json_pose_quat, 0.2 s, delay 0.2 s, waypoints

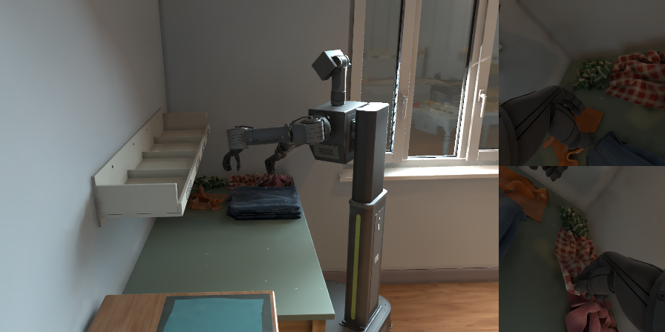R 470 -103 93, 0 -1 -100, 100 0 0, 0, tips 13 40 104, 19 44 106, 4 39 106, -10 39 103, -23 40 92. L 572 88 158, -14 0 -99, -99 1 14, 40, tips 12 -13 104, 17 -65 105, 4 -65 105, -10 -67 102, -23 -68 92. Base. Camera -727 1797 867, 55 -78 -31, -82 -57 -2
{"right": {"position": [0.470, -0.103, 0.093], "rotation": [0.001, 0.707, 0.707, -0.003], "gripper": 0.000, "thumb": [0.013, 0.040, 0.104], "index": [0.019, 0.044, 0.106], "middle": [0.004, 0.039, 0.106], "ring": [-0.010, 0.039, 0.103], "little": [-0.023, 0.040, 0.092]}, "left": {"position": [0.572, 0.088, 0.158], "rotation": [0.049, 0.703, -0.708, -0.047], "gripper": 0.040, "thumb": [0.012, -0.013, 0.104], "index": [0.017, -0.065, 0.105], "middle": [0.004, -0.065, 0.105], "ring": [-0.010, -0.067, 0.102], "little": [-0.023, -0.068, 0.092]}, "base": [0.000, 0.000, 0.000]}

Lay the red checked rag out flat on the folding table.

{"right": {"position": [0.460, -0.078, 0.093], "rotation": [0.000, 0.684, 0.730, -0.003], "thumb": [0.018, 0.075, 0.083], "index": [0.015, 0.020, 0.093], "middle": [0.005, 0.028, 0.099]}, "left": {"position": [0.573, 0.089, 0.158], "ring": [-0.010, -0.066, 0.102], "little": [-0.023, -0.069, 0.092]}, "base": [0.013, 0.004, -0.051]}
